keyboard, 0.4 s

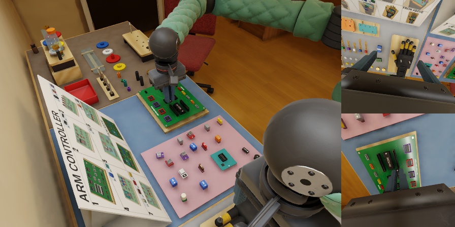R -37 566 641, 1 100 0, -88 1 -48, 8. L 120 396 137, 0 100 0, -46 0 89, 110. Camera 628, -4 71 71, 100 6 0

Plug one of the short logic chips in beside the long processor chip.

R> a12 f11 w25 q1 x8
